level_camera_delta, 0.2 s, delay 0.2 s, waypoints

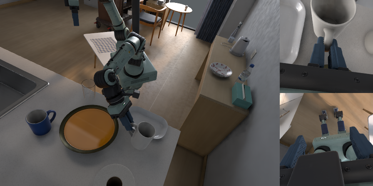R -319 431 998, 0 100 0, -34 0 94, 94. L 48 577 389, 51 79 -34, -41 -13 -90, 14. Camera 710, 11 70 71, 99 -15 0

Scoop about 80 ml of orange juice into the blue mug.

R500500501 L453444529487519544486
